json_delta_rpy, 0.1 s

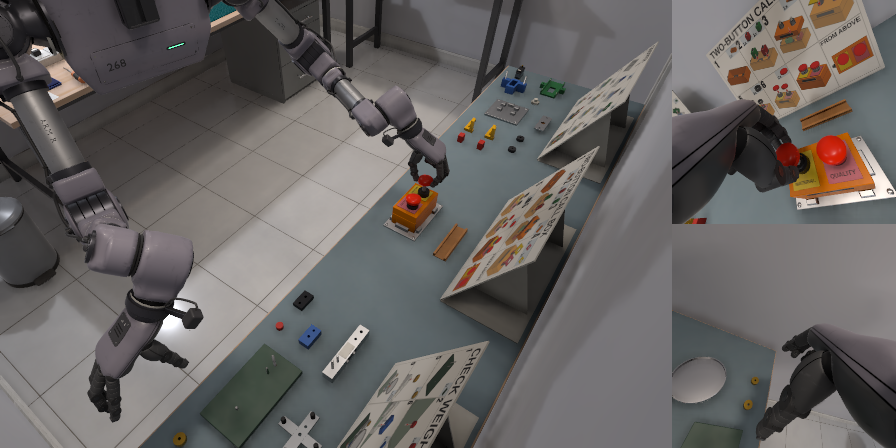R 562 -289 1039, 11 -1 -99, 5 -100 2, 96, tips 15 -12 123, 26 105 124, 5 106 125, -16 106 122, -40 102 103. L 411 504 922, 0 0 -100, -87 -50 0, 31, tips 15 -23 124, 22 -68 125, 5 -70 125, -12 -42 56, -28 -40 51. Base. Camera 988 -228 1720, -55 41 -73, 62 79 -2

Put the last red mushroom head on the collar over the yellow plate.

{"left": {"position": {"x": 0.2, "y": -0.6, "z": -1.0}, "grip": 0.17}}
